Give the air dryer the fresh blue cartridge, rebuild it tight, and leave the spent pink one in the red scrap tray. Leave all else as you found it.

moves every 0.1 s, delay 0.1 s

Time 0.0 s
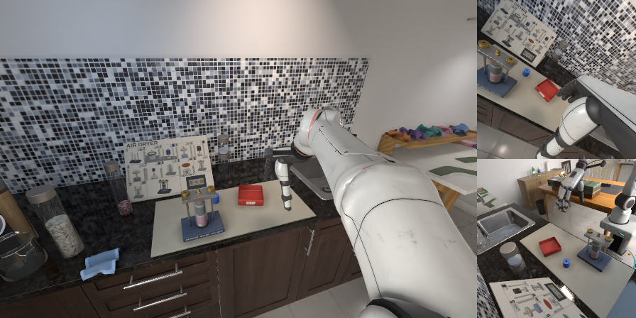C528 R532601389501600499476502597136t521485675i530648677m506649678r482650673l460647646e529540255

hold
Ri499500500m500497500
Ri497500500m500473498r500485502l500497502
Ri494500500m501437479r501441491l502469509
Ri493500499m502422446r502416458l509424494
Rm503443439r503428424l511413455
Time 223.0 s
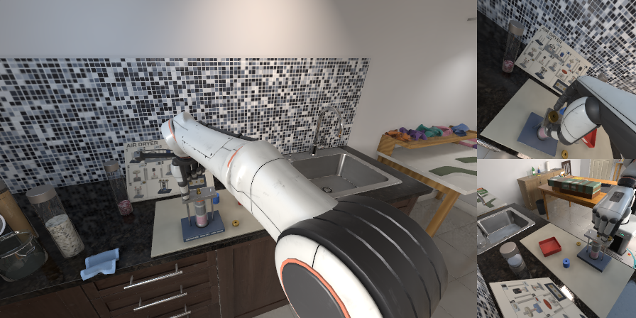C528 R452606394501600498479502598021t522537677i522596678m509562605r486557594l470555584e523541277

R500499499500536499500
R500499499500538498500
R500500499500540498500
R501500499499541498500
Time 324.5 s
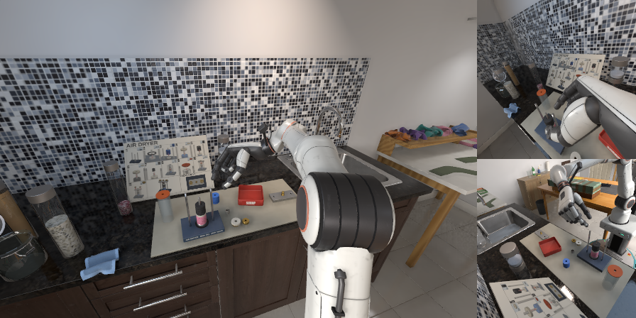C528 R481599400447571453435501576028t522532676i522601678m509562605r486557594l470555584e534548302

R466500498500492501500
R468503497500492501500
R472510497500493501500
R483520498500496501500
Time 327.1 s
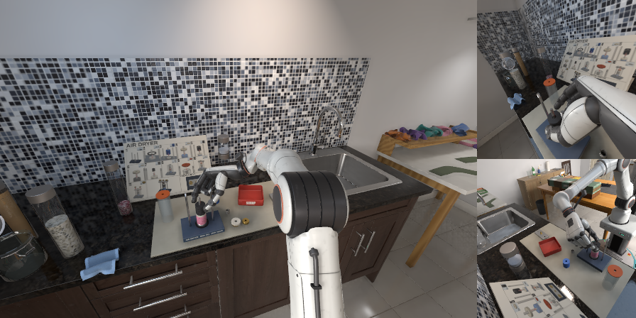C528 R464624398454570446424500565028t522532676i522601678m509562605r486557594l470555584e528554314

R500504499
R501503499
R501502499
R501501500
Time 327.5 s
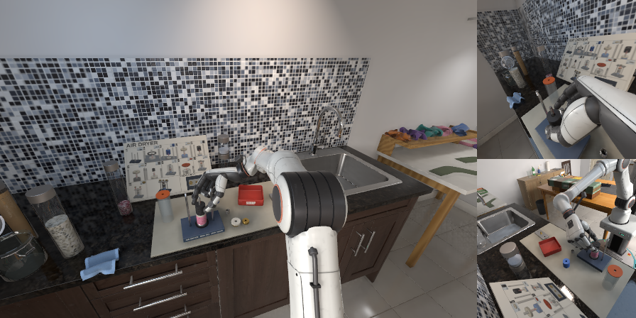C528 R463626398454570445424500565028t522532676i522601678m509562605r486557594l470555584e528555315

hold
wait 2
Rt500503500i500495499
Rt500505500i500494499
hold
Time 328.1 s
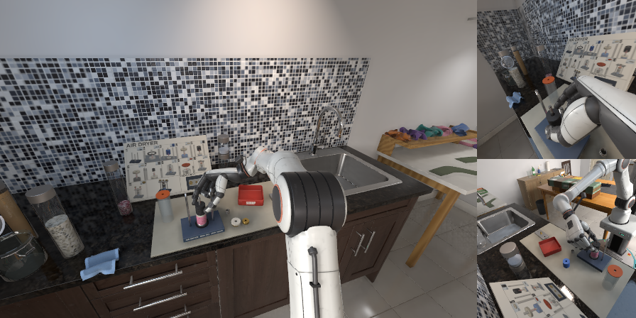C528 R464626399454570446424500565026t522533676i522599678m509562605r486557594l470555584e528555315

Rt499504500i499496500
Rt499503500
Rt500503500i500497500
Rt500499500i500499500
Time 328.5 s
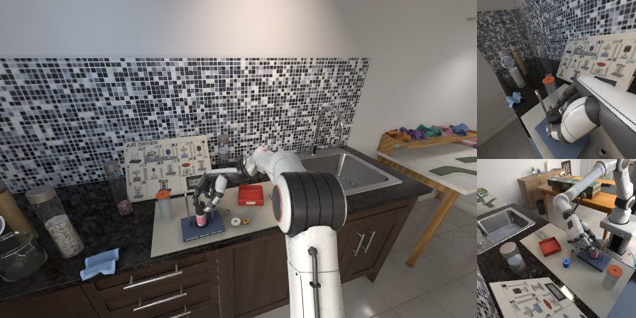C528 R464626399454570446424500565019t521538677i521595678m509562605r486557594l470555584e528555315

Rt501504499i501495499m500500499r500500498l500500499
Rt501509498i501491498m500500495r500500496l501500496
Rt501512497i501488497r500500496
Rm500500495r500500496l501501496
Rt501512497m500500496r500500496l501501496
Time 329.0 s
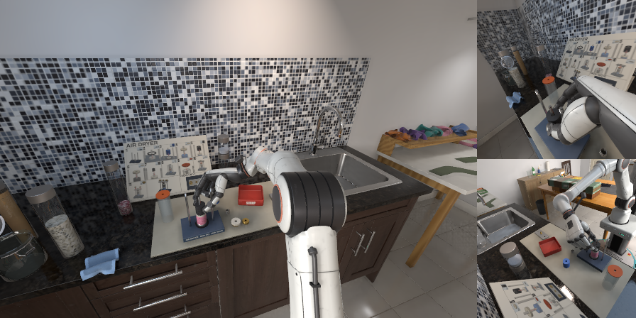C528 R464626399454570446424500565017t522539676i522593678m509562600r486557590l470555581e528555315

R500497499m500500496r500501496
R500496499m500500496r500501496l500501497
R501494499m500500496r500501496l500501497
R501493499m500500496r500501496l500501497
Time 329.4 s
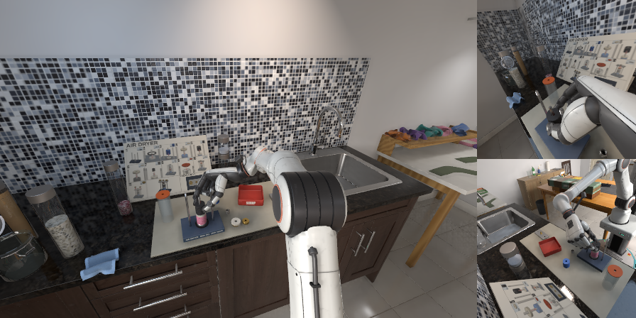C528 R463626399454570446424500565017t522539676i521594678m510562596r486558586l470557577e528555315

R501493499m500500496r500501496l500501497
R501494499t500511498m500501496
R501493499r499502498l500501498
R500494499
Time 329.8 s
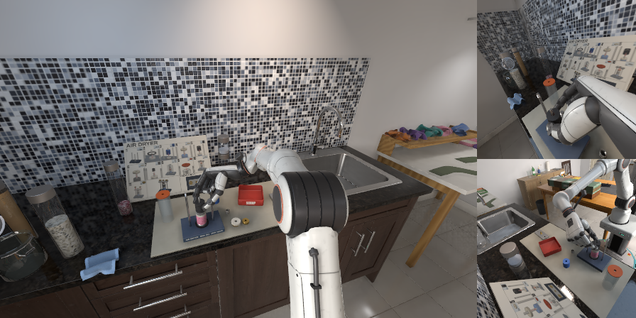C528 R464623399454570446424500565017t522539676i521593678m510563591r486558581l470558574e528554314

R500496499
Ri502489497r500502499l500501499
hold
hold
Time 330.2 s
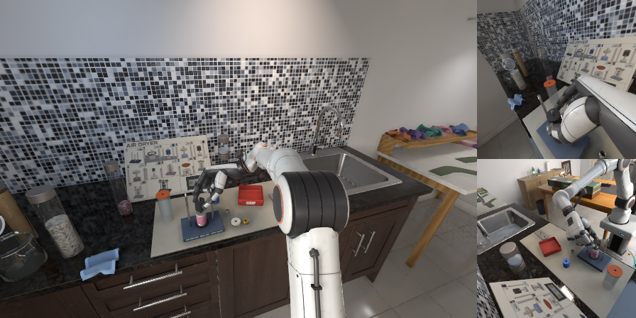C528 R463622399454570446424500565018t521539676i521593678m510563589r486560580l469559572e528554314

R501496499
R501493499
R501487499
R500481500
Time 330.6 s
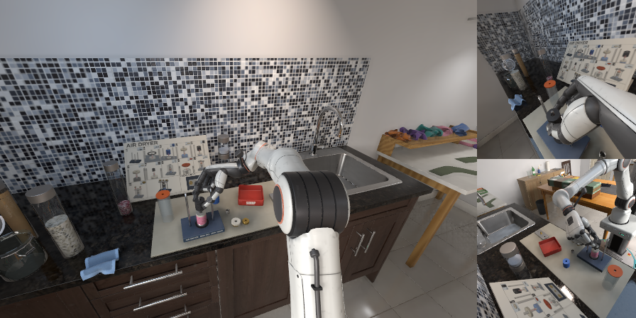C528 R464620399454570446424500565018t521539676i522593677m510563589r486561580l469560572e528553313

R501473500
R501469499
R501466499
R500466499
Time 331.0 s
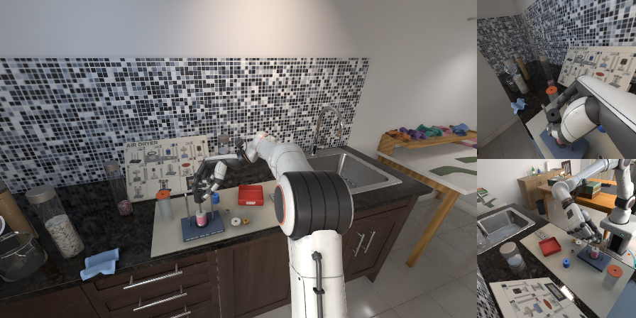C528 R464610399453570446424500565018t521539676i522593677m510563589r486561580l469560572e528552312

R503467500500500500500
R508470500500501500500
R519481502500503500500
R528492504500505500500
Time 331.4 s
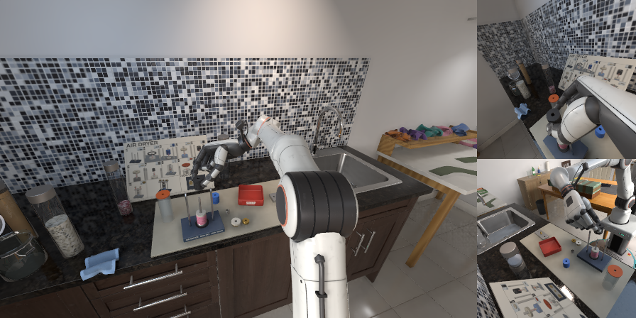C528 R466595399453570447425500566018t521539676i522593677m510563589r486561580l469560572e529551309

R533498505499505501500
R534500505499505501500
R534501506500505500500
R533501505500505499500
